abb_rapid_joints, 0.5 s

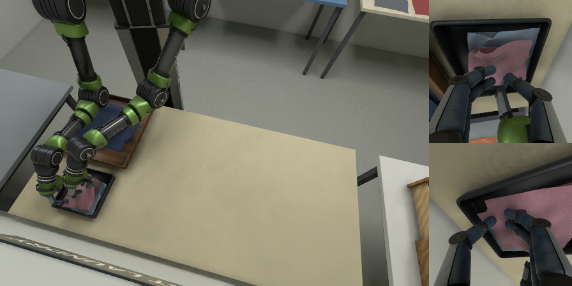R joints 17 10 95 -4 -59 -158, 609 -365 31, 19 11 -98, -82 56 -10, 13, tips 0 -16 145, 12 15 147, -12 14 147. L joints -45 38 60 -7 -49 -156, 587 -288 82, 5 -23 -97, 89 -44 15, 14, tips 0 16 145, 12 -16 147, -12 -15 147. Torso joints 607. Base. Camera 911 208 1016, -46 8 -88, 10 99 3
T_ROB_R: MoveAbsJ [16.8,10.3,95.3,-4.5,-58.7,-158.4], vmax, fine, tool0;
T_ROB_R: g_MoveTo 13.3;
T_ROB_R: Set_thumb [0.0,-15.7,145.2];
T_ROB_R: Set_index [11.5,14.8,147.1];
T_ROB_R: Set_middle [-11.5,14.5,146.6];
T_ROB_L: MoveAbsJ [-44.5,38.1,60.2,-7.4,-49.1,-156.2], vmax, fine, tool0;
T_ROB_L: g_MoveTo 14.4;
T_ROB_L: Set_thumb [0.0,16.1,145.5];
T_ROB_L: Set_index [11.5,-15.7,146.9];
T_ROB_L: Set_middle [-11.5,-15.2,146.6];
Set_torso [607.3];
Set_base [0.0,0.0,0.0];

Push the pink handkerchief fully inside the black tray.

T_ROB_R: MoveAbsJ [16.8,10.3,95.3,-4.5,-58.6,-158.4], vmax, fine, tool0;
T_ROB_R: g_MoveTo 13.9;
T_ROB_R: Set_thumb [0.0,-15.6,145.4];
T_ROB_R: Set_index [11.5,15.8,146.5];
T_ROB_R: Set_middle [-11.5,14.5,146.7];
T_ROB_L: MoveAbsJ [-44.8,35.1,65.0,-7.9,-50.2,-156.5], vmax, fine, tool0;
T_ROB_L: g_MoveTo 39.2;
T_ROB_L: Set_thumb [0.0,28.7,145.4];
T_ROB_L: Set_index [11.5,-27.5,146.9];
T_ROB_L: Set_middle [-11.5,-27.9,146.6];
Set_base [0.0,-0.1,0.0];
